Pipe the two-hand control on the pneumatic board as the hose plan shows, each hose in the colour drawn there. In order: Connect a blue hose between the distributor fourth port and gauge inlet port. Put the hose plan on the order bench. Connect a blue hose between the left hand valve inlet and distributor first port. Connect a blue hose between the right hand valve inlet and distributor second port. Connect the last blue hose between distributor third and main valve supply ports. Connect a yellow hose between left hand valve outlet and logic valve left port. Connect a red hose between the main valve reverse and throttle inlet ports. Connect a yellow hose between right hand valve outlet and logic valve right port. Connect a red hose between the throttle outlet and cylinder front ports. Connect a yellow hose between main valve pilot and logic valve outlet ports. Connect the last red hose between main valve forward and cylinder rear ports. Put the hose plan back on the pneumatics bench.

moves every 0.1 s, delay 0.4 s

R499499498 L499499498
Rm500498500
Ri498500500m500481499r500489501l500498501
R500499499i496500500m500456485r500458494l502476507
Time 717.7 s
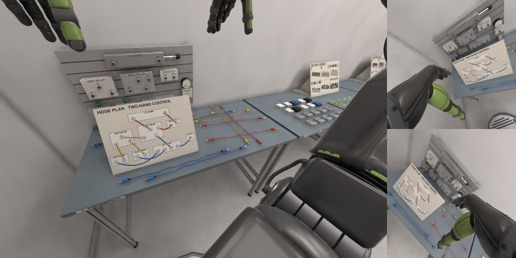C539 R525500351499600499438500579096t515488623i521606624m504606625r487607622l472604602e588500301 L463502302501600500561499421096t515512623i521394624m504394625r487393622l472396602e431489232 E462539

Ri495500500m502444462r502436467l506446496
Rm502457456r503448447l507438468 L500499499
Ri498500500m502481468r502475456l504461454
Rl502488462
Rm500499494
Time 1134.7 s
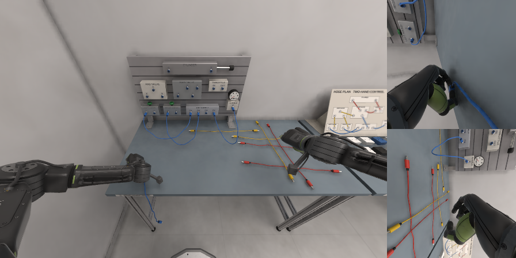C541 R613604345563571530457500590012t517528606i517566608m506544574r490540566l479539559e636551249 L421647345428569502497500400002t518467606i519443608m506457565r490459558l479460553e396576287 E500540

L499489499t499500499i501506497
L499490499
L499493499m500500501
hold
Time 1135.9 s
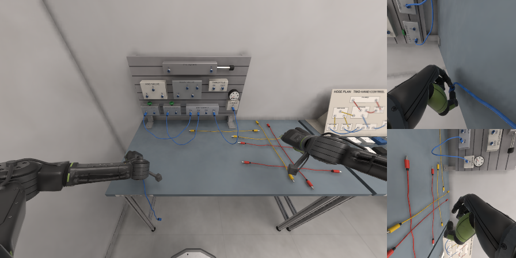C541 R613604345564571530457500590012t517528606i517566608m506544574r490540566l479539559e636551248 L421642344428569502497499400004t517468607i519444608m506455563r490457556l478458551e395574286 E500540

hold
hold
hold
hold
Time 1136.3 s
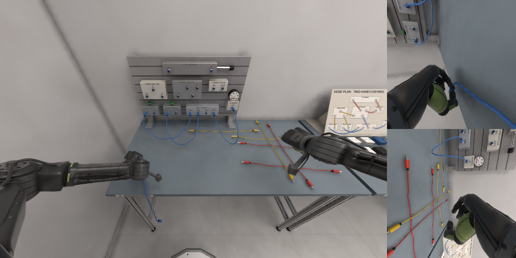C541 R613604345563571530457500590012t517528606i517566608m506544574r490540566l479539559e636551248 L421642344428569502497499400004t517468607i519444608m506455563r490457556l478458551e395574286 E500540

hold
hold
hold
hold
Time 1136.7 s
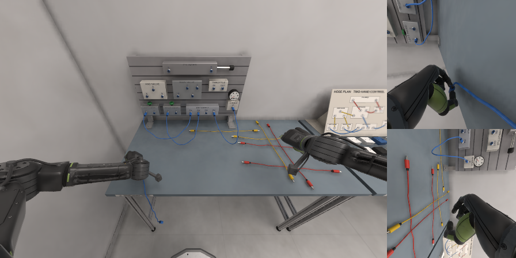C541 R613604345563571530457500590012t517528606i517566608m506544574r490540566l479539559e636551248 L421642344428569502497499400004t517468607i519444608m506455563r490457556l478458551e394574286 E500540

hold
hold
hold
hold
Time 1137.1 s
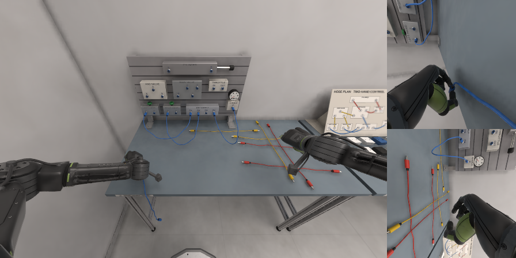C541 R613604345563571530457500590012t517528606i517566608m506544574r490540566l479539559e636551248 L421642344428569502497499400004t517468607i519444608m506455563r490457556l478458551e394574286 E500540

hold
hold
hold
hold
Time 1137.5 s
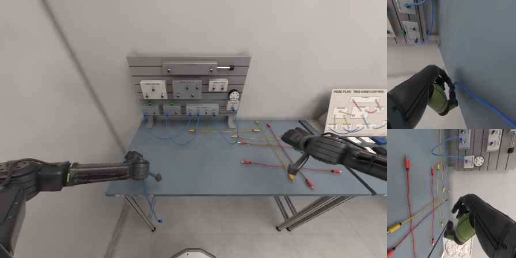C541 R613604345564571530457500590012t517528606i517566608m506544574r490540566l479539559e636551248 L421642344428569502497499400004t517468607i519444608m506455563r490457556l478458551e394574286 E500540

hold
hold
hold
hold
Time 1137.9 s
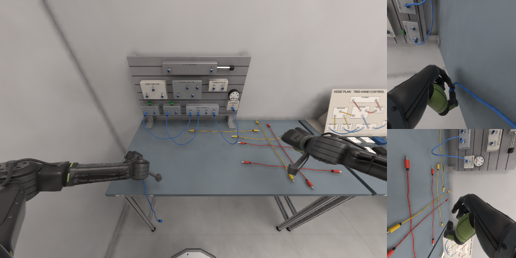C541 R613604345563571530457500590012t517528606i517566608m506544574r490540566l479539559e636551248 L421642344428569502497499400004t517468607i519444608m506455563r490457556l478458551e394574286 E500540

hold
L499498499i501506496r500500501l500500501
L500493500500502501500e500493502
L501486502499504501500
L501478504498507501500
L501472505498508502500
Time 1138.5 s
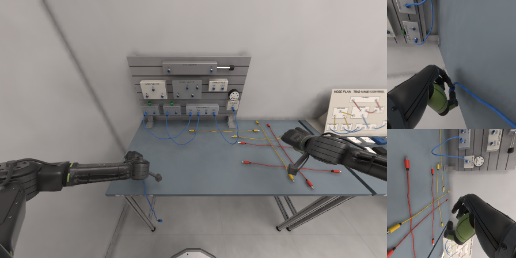C541 R613604345563571530457500590012t517528606i517566608m506544574r490540566l479539559e636551248 L421642344428569502497499400004t517468607i519444608m506455563r490457556l478458551e394574286 E500540

L501468505498510502500
L502467505498511502500
L501466506498511502500
L502466506497511502500e492479494
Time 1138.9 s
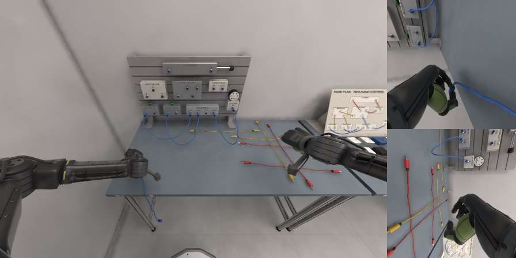C541 R613605345564571530457500590012t517528606i517566608m506544574r490540566l479539559e636551248 L421637346427568505491498400004t517468607i519444608m506455563r490458557l478458552e393570286 E500540

L501466506497511502500
L501467506498511503500
L503469506499512503500
L504472506500512503500
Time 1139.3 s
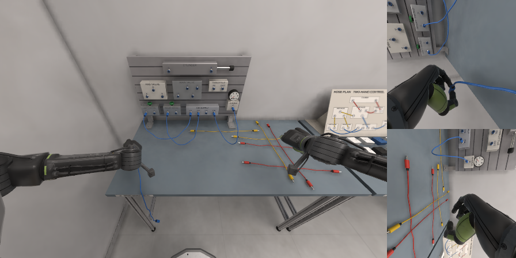C541 R613604345564571530457500590012t517528606i517566608m506544574r490540566l479539559e636551248 L422625348426566513478495403004t517468607i519444608m506455563r490458557l478458552e389563283 E500540

L505474506500512503500
L505474505500512503500
L505473506500513504500
L505473506500513504500e496487493
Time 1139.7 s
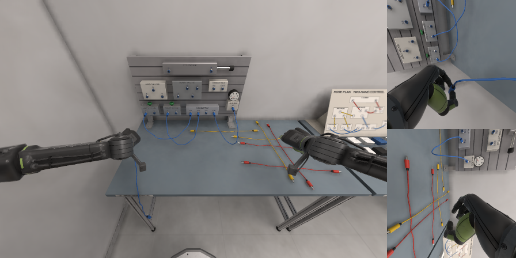C541 R613605345564571530457500590012t517528606i517566608m506544574r490540566l479539559e636551248 L424609352427564525460490409004t517468607i519444608m506455563r490458557l478458552e386555280 E500540

L505473506500512503500t499498499
L505473506500512503500
L504473507500512503500
L504473507500512503500
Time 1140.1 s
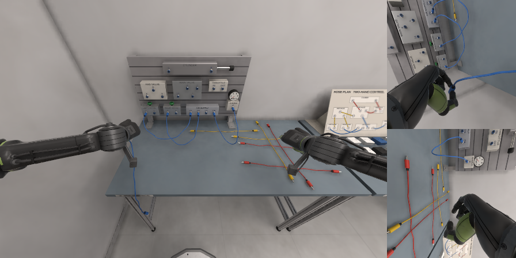C541 R613605345564571530457500590012t517528606i517566608m506544574r490540566l479539559e636551248 L426600355429560537446488417004t517468607i519444608m506455563r490458557l478458552e383551276 E500540

L504472506500512503500t499497498i501507496r500499499l500500499
L504472506500513504500t500496497i502508495m500500499
L504473506501513504500t500495497e499488495
L504473506501513503500t500496498
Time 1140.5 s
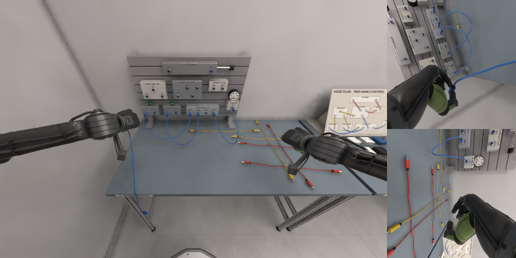C541 R613604345564571530457500590012t517528606i517566608m506544574r490540566l479539559e636551248 L429586359435556551431484430004t517468607i519444608m506455563r490458557l478458552e382546274 E500540

L504473506500512503500t499496497
L504474506499512503500t499497498
L504475506500512503500t499498498i500507495
L503477505500510503500t499499498i500506496
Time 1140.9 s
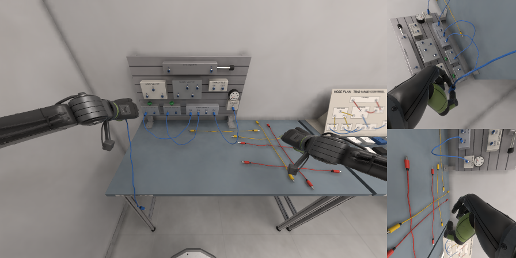C541 R613604345564571530457500590012t517528606i517566608m506544574r490540566l479539559e636551248 L431575363442553562420479443003t518468607i519444608m506455563r490457556l478458551e381542271 E500540

L502482503500507502500
L502487502500506502500l501500500
L502490501501506502500t499499499m500500501
L502490501501507501500
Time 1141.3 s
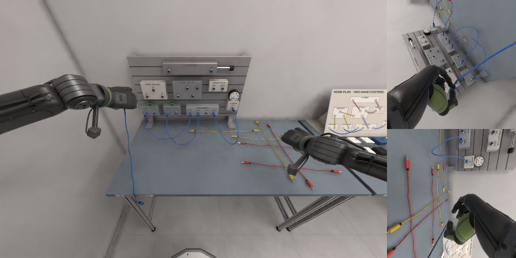C541 R613604345564571530457500590012t517528606i517566608m506544574r490540566l479539559e636551248 L434565366452550572412475459003t517467607i519444608m506455563r490457556l478458551e381539270 E500540

L502488502501510501500
L503484503502513502500
L504482504502514503500
L504480504502515503500
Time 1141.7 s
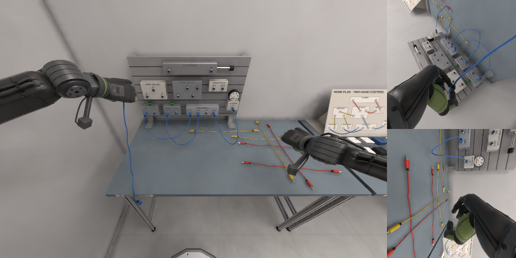C541 R613604345564571530457500590012t517528606i517566608m506544574r490540566l479539559e636551248 L435558368458549577409472468004t517468607i519444607m506455563r490457556l478458551e382537270 E500540

L505480504502516503500
L505480505502517503500
L504481505502517503500e506496508
L504480505502516503500
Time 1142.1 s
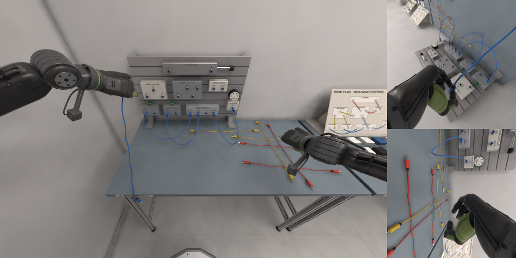C541 R613604345564571530457500590012t517528606i517566608m506544574r490540566l479539559e636551248 L437552370471546584406470483004t517469607i519444607m506455563r490457556l478458551e382536270 E500540

L505479505503516504500
L505480505503516504500
L505479506502516503500
L504480506502516503500
